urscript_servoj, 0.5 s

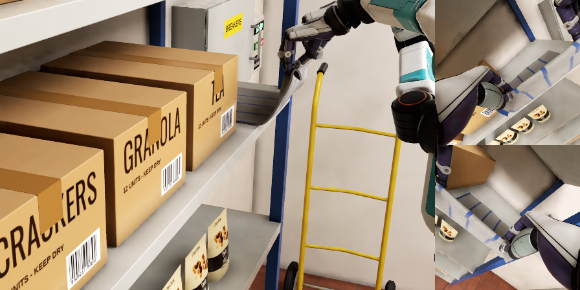R joints 69 134 -11 130 109 -95 53, 175 -428 1452, 11 -9 -99, 74 -66 15, 0, tips 15 37 124, 21 52 120, 4 51 124, -12 48 120, -28 49 106. L joints 141 -3 -87 91 99 -57 60, 312 -291 1452, 14 -17 -98, -64 74 -22, 0, tips 16 -53 120, 25 -64 123, 2 -56 124, -12 -53 117, -27 -51 106. Torso joints 538. Camera 1099 908 1804, -42 -84 -35, -90 44 3
servoj([1.2029, 2.3352, -0.1997, 2.2771, 1.8945, -1.6568, 0.9334]) # right
rq_move(255) # right
set_thumb([0.015, 0.037, 0.124]) # right
set_index([0.021, 0.052, 0.120]) # right
set_middle([0.004, 0.051, 0.124]) # right
set_ring([-0.012, 0.048, 0.120]) # right
set_little([-0.028, 0.049, 0.106]) # right
servoj([2.4692, -0.0561, -1.5131, 1.5958, 1.7345, -0.9966, 1.0406]) # left
rq_move(255) # left
set_thumb([0.016, -0.053, 0.120]) # left
set_index([0.025, -0.064, 0.123]) # left
set_middle([0.002, -0.056, 0.124]) # left
set_ring([-0.012, -0.053, 0.117]) # left
set_little([-0.027, -0.051, 0.106]) # left
set_torso([0.538])

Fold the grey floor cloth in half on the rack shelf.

servoj([1.0459, 2.2889, -0.2680, 2.2165, 1.7068, -1.5969, 0.9972]) # right
set_thumb([0.023, 0.086, 0.091]) # right
set_index([0.019, 0.030, 0.109]) # right
set_middle([0.006, 0.035, 0.116]) # right
set_ring([-0.012, 0.049, 0.120]) # right
servoj([2.4192, -0.1446, -1.5898, 1.5076, 1.5431, -0.8651, 1.0696]) # left
set_thumb([0.022, -0.087, 0.094]) # left
set_index([0.020, -0.034, 0.112]) # left
set_middle([0.005, -0.038, 0.115]) # left
set_ring([-0.011, -0.054, 0.117]) # left
